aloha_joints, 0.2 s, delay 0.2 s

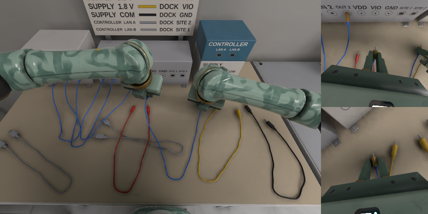R joints 70 35 -78 112 84 -119 135, 499 -164 18, 37 -16 -92, -39 -92 0, 22. L joints 89 25 -88 110 90 -100 102, 499 42 85, 39 -9 -92, -26 -97 -1, 11. Torso joints 306. Base. Head 0 54. Camera 153 0 473, 59 0 -80, 0 -100 0
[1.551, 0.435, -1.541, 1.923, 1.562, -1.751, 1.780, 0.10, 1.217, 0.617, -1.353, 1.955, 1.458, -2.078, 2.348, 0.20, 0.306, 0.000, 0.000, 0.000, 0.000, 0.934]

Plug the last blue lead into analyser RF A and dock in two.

[1.551, 0.435, -1.541, 1.922, 1.562, -1.751, 1.780, 0.00, 1.210, 0.615, -1.353, 1.946, 1.444, -2.066, 2.336, 0.00, 0.306, 0.000, 0.000, 0.000, 0.000, 0.932]
